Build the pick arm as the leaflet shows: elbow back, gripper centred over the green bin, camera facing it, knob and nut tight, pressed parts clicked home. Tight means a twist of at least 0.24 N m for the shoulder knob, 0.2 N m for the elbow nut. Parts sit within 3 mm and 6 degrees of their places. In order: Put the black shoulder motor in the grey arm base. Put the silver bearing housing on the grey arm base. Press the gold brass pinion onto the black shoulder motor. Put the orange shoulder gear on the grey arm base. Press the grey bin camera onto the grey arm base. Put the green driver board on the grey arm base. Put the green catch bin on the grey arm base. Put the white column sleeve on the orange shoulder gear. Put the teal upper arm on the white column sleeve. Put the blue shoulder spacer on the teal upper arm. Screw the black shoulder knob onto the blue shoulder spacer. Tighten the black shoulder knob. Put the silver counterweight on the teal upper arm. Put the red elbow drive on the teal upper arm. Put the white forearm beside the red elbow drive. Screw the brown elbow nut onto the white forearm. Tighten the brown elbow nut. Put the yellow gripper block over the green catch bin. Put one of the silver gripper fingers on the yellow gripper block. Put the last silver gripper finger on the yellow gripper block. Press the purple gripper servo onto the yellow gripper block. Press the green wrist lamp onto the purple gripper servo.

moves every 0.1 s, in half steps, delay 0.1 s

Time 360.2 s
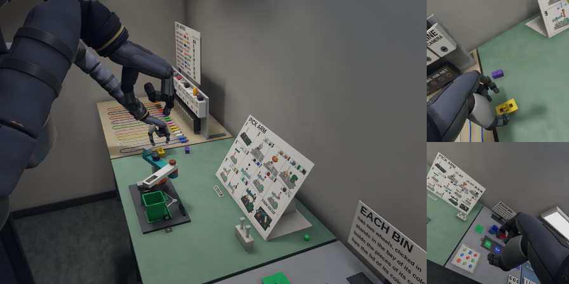C528 R473560390500600500593500537023t514521624i515574625m506543574r490540566l479539559e429563324 L441680587508598481408500460030t515485624i515422625m507457574r490460566l478461560e360576586

hold
L498520500
L495542497
L495548495
L499540496
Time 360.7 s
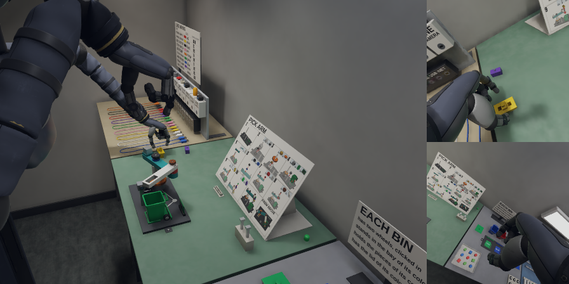C528 R473560390500600500593500537023t514521624i515574625m506543574r490540566l479539559e429563324 L441686587508598481408500460030t515485624i515422625m507457574r490460566l478461560e362581585

L500524498
hold
hold
hold
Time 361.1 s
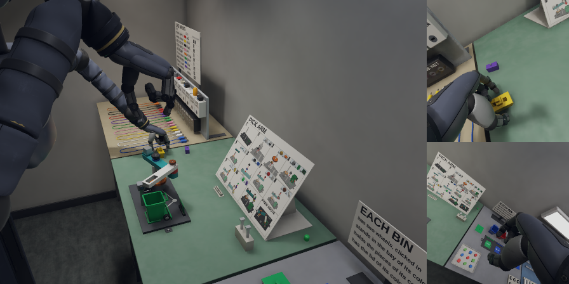C528 R473560390500600500593500537023t514521624i515574625m506543574r490540566l479539559e429563324 L440690587508598481408500460030t515485624i515422625m507457574r490460566l478461560e362583585

Lt500496500i500504500
Lt500495500i500505500
Lt500495500
Lt500495500i500505500
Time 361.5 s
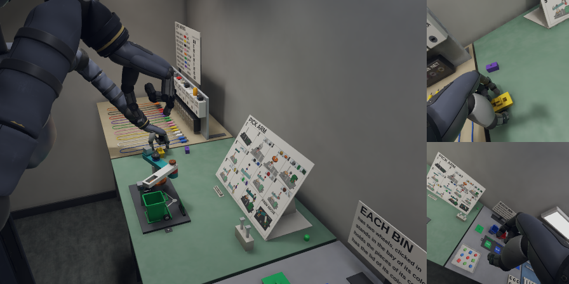C528 R473560390500600500593500537023t514521624i515574625m506543574r490540566l479539559e429563324 L440690587508598481408500460023t515480625i515427625m507457574r490460566l478461560e362583585

Lt500496500i500505500
Lt500496500
Lt500496500i500505500
Lt500495500i500504500
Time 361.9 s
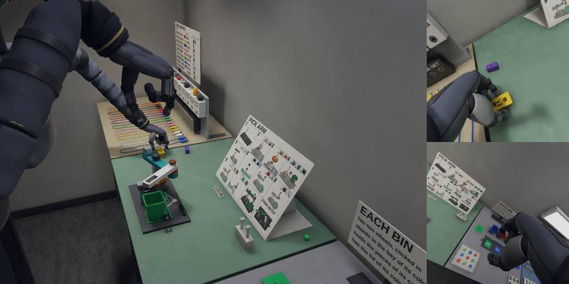C528 R473560390500600500593500537023t514521624i515574625m506543574r490540566l479539559e429563324 L440690587508598481408500460017t515476625i515431625m507457574r490460566l478461560e362583585

Lt500495500i500505500
Lt500495500i500505500m499500501
Lt500497499i500503499
Lt500493498i501507498m500500499r500500498l500499498
Lt501489497i502511497m500500497r500500497l501500497
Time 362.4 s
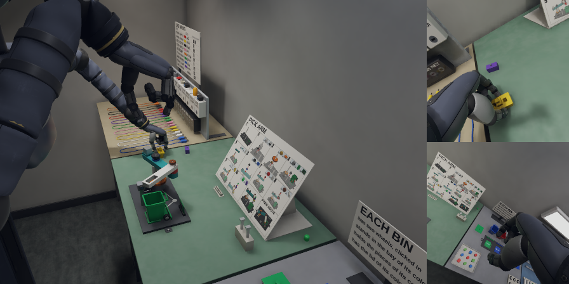C528 R473560390500600500593500537023t514521624i515574625m506543574r490540566l479539559e429563324 L440690587508598481408500460013t515473625i515434625m506457574r490460566l478461560e362583585

Ll501499497
Lt501488497i502512497m500500497r500500497l501499497
Li501511497m500500497r500500497
Lm500500497l500500498
